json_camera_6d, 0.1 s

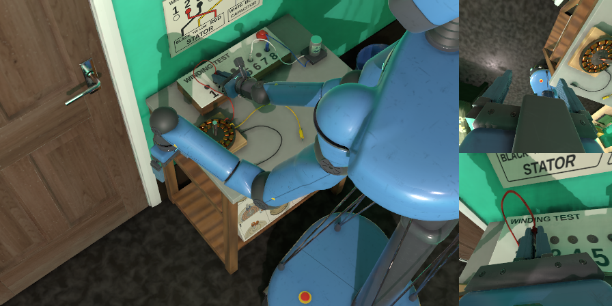R -39 -259 2007, -64 -32 69, 70 -62 36, 11. L -164 33 1698, 1 51 86, 65 -66 39, 94. Base. Camera 1675, -1 -51 -86
{"right": {"position": [-0.039, -0.259, 2.007], "rotation": [-0.313, -0.718, -0.621, 0.698, -0.617, 0.362], "gripper": 0.011}, "left": {"position": [-0.164, 0.033, 1.698], "rotation": [-0.764, -0.549, 0.339, 0.645, -0.660, 0.385], "gripper": 0.094}, "base": [0.000, 0.000, 0.000]}

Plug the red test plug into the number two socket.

{"right": {"position": [-0.039, -0.256, 2.011], "rotation": [-0.313, -0.719, -0.621, 0.698, -0.617, 0.363], "gripper": 0.000}, "left": {"position": [-0.163, 0.033, 1.697], "rotation": [-0.764, -0.550, 0.339, 0.645, -0.660, 0.385], "gripper": 0.094}, "base": [0.000, 0.000, 0.000]}
